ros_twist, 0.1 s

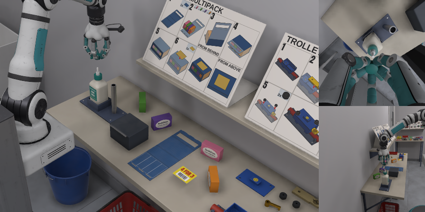R 555 212 267, -1 0 -100, -99 11 1, 21, tips 0 -18 146, 17 -6 146, 11 14 146, -11 15 146, -18 -6 146. Base. Camera -532 -1069 1238, 61 52 -59, 67 -74 4

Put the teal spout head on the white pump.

twist: {linear: {x: -0.007, y: -0.001, z: -0.001}, angular: {x: 0.00, y: 0.00, z: 0.00}}
gripper: {position: 0.006}
thumb: {thumb_x: 0.000, thumb_y: 0.000, thumb_z: 0.000}
index: {index_x: 0.000, index_y: 0.000, index_z: 0.000}
middle: {middle_x: 0.000, middle_y: 0.000, middle_z: 0.000}
ring: {ring_x: 0.000, ring_y: 0.000, ring_z: 0.000}
little: {little_x: 0.000, little_y: 0.000, little_z: 0.000}
cmd_vel: {linear: {x: 0.000, y: 0.000}, angular: {z: 0.00}}
